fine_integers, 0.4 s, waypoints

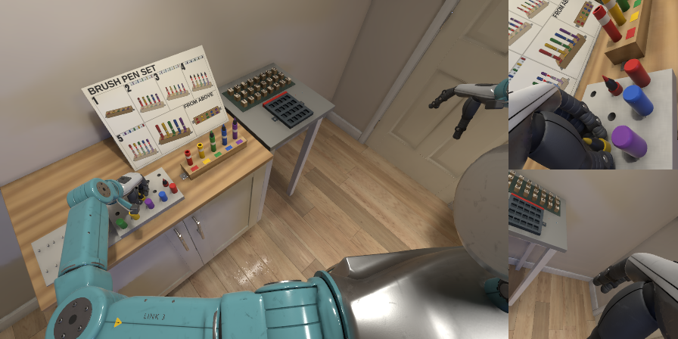R 484 -296 302, 0 0 -100, 100 0 0, 96, tips 15 -12 123, 21 106 124, 4 106 125. L 448 592 35, 0 0 -100, -98 18 0, 14, tips 15 -32 125, 24 -61 125, 7 -61 126. Base. Camera 53 309 742, 56 -11 -82, -10 -99 6
48380,-29650,30213,22189,22208,53,9600,1502,-1192,12311,2122,10562,12426,403,10615,12531,44756,59166,3510,20087,-24124,1,1402,1524,-3169,12463,2400,-6079,12504,664,-6064,12568,0,0,0

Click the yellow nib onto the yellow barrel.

48383,-29645,30209,22191,22207,50,9600,1501,-1190,12311,2123,10560,12426,403,10614,12531,44749,59155,3600,20079,-24119,-8,0,1612,-4283,12154,2323,-5757,12437,562,-5571,12351,6,-10,-1
